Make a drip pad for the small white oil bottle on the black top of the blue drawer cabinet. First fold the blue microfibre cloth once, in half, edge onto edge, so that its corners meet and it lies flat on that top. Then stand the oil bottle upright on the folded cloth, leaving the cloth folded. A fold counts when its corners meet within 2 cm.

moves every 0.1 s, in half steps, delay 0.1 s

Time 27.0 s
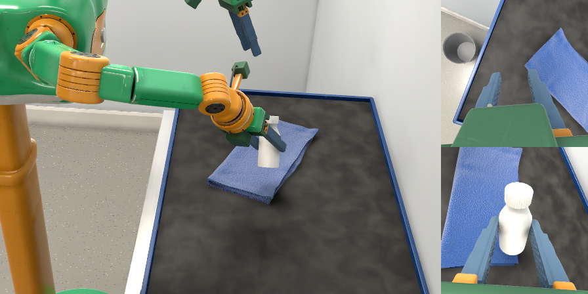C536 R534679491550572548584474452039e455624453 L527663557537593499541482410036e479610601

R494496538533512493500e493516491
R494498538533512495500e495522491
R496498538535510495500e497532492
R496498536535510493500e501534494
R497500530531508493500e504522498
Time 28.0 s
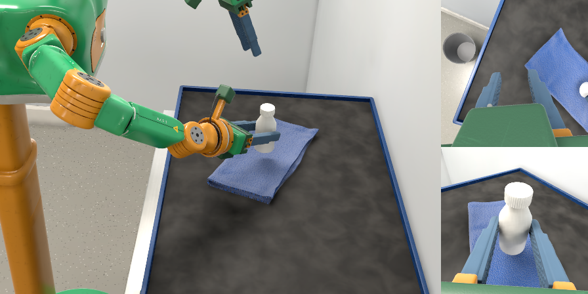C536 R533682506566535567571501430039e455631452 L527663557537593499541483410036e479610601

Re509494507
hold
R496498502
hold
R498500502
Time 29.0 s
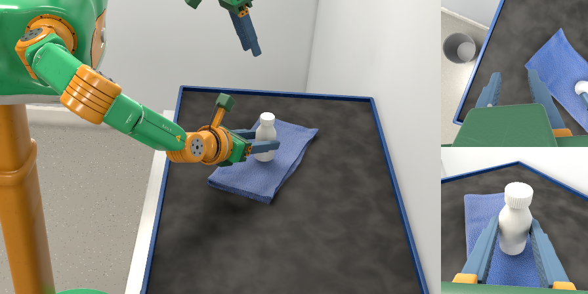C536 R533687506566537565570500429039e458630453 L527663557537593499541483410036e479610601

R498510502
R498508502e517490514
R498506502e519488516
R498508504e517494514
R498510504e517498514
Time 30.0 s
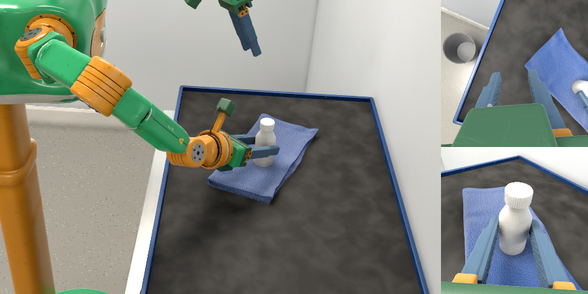C536 R534690505566538565570500429039e462629456 L527663557537593499541483410036e479610601

hold
R498500502500500500540
R498500502500500500540
R498500504500500500535
hold
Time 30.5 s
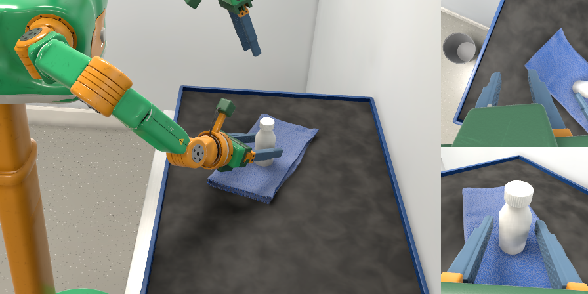C536 R534690505566538565570500429067e462629456 L527663557537593499541483410036e479610601

hold
R491490493
R480478482
R471462473
R467446471498500500500
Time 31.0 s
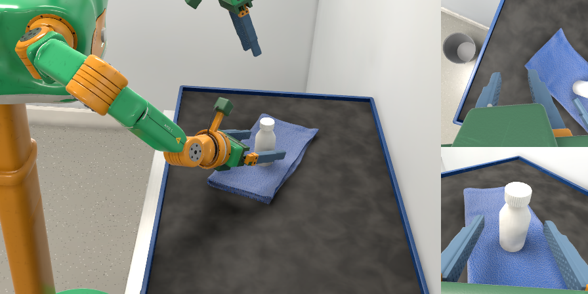C536 R532688503566538565570500429080e459627455 L527663557537593499541482410036e479609601

R469432471
R472424477e461438508
R478420482e466432519
R483422486e471438525
R487444493e480458520
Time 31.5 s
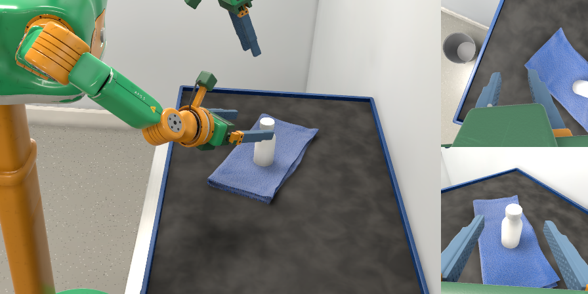C536 R524669496566539564570500428080e446612454 L527663557537593499541483410036e479610601

R492476497e493484509
R498494500
hold
hold
hold
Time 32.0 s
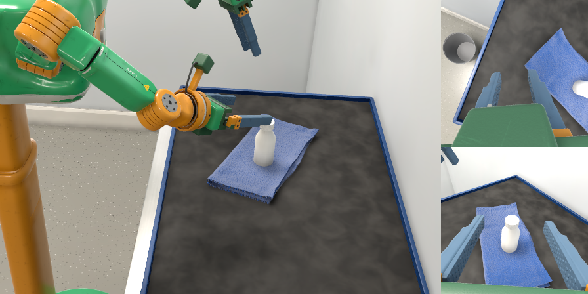C536 R523662495566538565570500429080e444606457 L527663557537593499541483410036e479610601

hold
hold
hold
hold
hold
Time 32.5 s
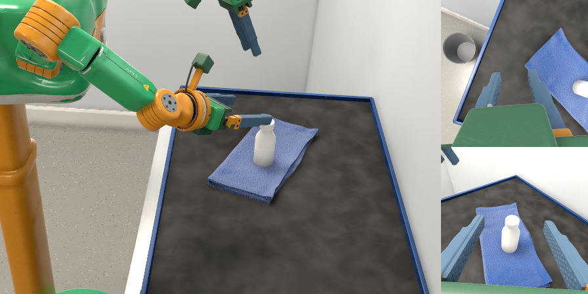C536 R523662495566538565570500429080e444607457 L527663557537593499541482410036e479610601

hold
hold
hold
hold
hold
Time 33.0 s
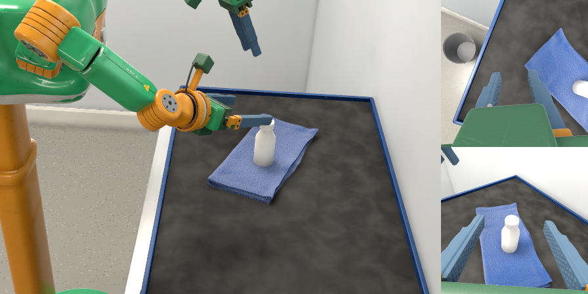C536 R523662495566538565570500429080e444607457 L527663557537593499541483410036e479610601

done
